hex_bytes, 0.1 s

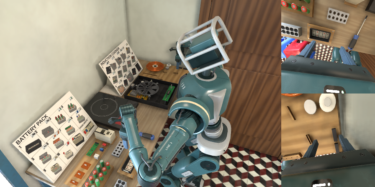R 291 1011 1591, 0 100 0, 40 0 92, 69. L -91 886 698, 0 100 1, 40 -1 92, 80. Base. Camera 1856, -3 64 77, 100 4 0

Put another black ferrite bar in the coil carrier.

8018078348008008005F680080080080080080045D800800800
